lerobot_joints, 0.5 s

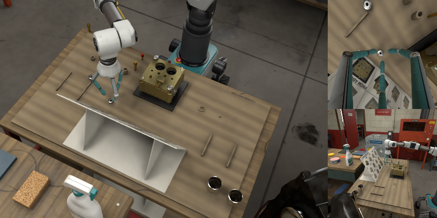R joints 115 11 -86 64 95 -99 -62, 772 -20 62, -1 0 -100, -42 91 1, 42, tips 0 -28 200, 24 14 200, -24 14 200. Torso joints 154. Base. Camera 1451 535 1250, -51 -24 -83, -51 86 7
{"j1.pos": 114.6, "j2.pos": 10.8, "j3.pos": -85.8, "j4.pos": 63.6, "j5.pos": 95.4, "j6.pos": -99.1, "j7.pos": -61.6, "grip.pos": 24, "thumb_x.pos": 0.0, "thumb_y.pos": -27.6, "thumb_z.pos": 199.8, "index_x.pos": 23.7, "index_y.pos": 13.8, "index_z.pos": 199.8, "middle_x.pos": -23.8, "middle_y.pos": 13.8, "middle_z.pos": 199.7, "t1.pos": 154.2, "forward.pos": 0.0, "left.pos": 0.0, "turn_left.pos": 0.0}

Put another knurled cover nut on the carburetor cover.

{"j1.pos": 113.6, "j2.pos": 10.2, "j3.pos": -87.0, "j4.pos": 62.6, "j5.pos": 94.5, "j6.pos": -97.3, "j7.pos": -72.2, "grip.pos": 24, "thumb_x.pos": 0.0, "thumb_y.pos": -27.5, "thumb_z.pos": 199.8, "index_x.pos": 24.2, "index_y.pos": 14.0, "index_z.pos": 199.9, "middle_x.pos": -24.2, "middle_y.pos": 14.0, "middle_z.pos": 199.8, "t1.pos": 154.6, "forward.pos": -0.1, "left.pos": 0.1, "turn_left.pos": 0.0}
